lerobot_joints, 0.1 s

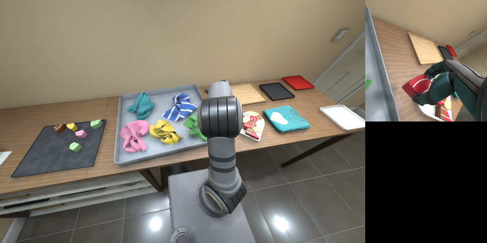R joints -30 21 -52 108 -12 30 48, 495 -180 156, 0 0 -100, 56 -83 0, 44, tips 13 11 104, 18 68 105, 4 68 105. Torso joints 563. Base. Head -10 52. Camera 14 146 678, 61 -11 -79, -17 -98 0
{"j1.pos": -29.9, "j2.pos": 21.3, "j3.pos": -52.3, "j4.pos": 107.6, "j5.pos": -11.6, "j6.pos": 30.0, "j7.pos": 48.4, "grip.pos": 55, "thumb_x.pos": 12.7, "thumb_y.pos": 10.5, "thumb_z.pos": 104.3, "index_x.pos": 17.9, "index_y.pos": 67.5, "index_z.pos": 104.9, "middle_x.pos": 3.7, "middle_y.pos": 67.5, "middle_z.pos": 105.0, "t1.pos": 562.6, "forward.pos": 0.0, "left.pos": 0.0, "turn_left.pos": 0.0, "pan.pos": -10.1, "tilt.pos": 51.9}

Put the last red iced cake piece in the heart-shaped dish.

{"j1.pos": -20.6, "j2.pos": 28.7, "j3.pos": -51.6, "j4.pos": 100.1, "j5.pos": -6.0, "j6.pos": 34.2, "j7.pos": 50.1, "grip.pos": 37, "thumb_x.pos": 13.5, "thumb_y.pos": 15.7, "thumb_z.pos": 104.5, "index_x.pos": 17.8, "index_y.pos": 64.6, "index_z.pos": 104.6, "middle_x.pos": 3.8, "middle_y.pos": 65.7, "middle_z.pos": 105.2, "t1.pos": 562.6, "forward.pos": 0.0, "left.pos": -0.2, "turn_left.pos": 0.0, "pan.pos": -10.1, "tilt.pos": 51.9}
